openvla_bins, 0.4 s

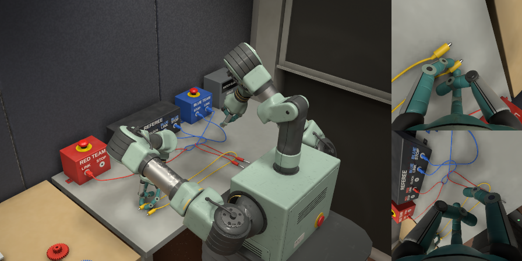R 115 -43 1698, -37 56 74, 63 74 -24, 33, tips 0 28 102, 20 11 146, -20 11 147. L -186 259 1492, -32 93 20, -62 -5 -78, 23, tips 0 -29 102, 13 -7 149, -13 -7 149. Base. Camera 1027, 1 -85 -53

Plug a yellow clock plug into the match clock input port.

128 128 128 128 128 128 60 128 128 128 128 128 128 128 128 128 128 128 128 128 128 128 8 128 128 128 124 129 126 133 130 125 128 128 128
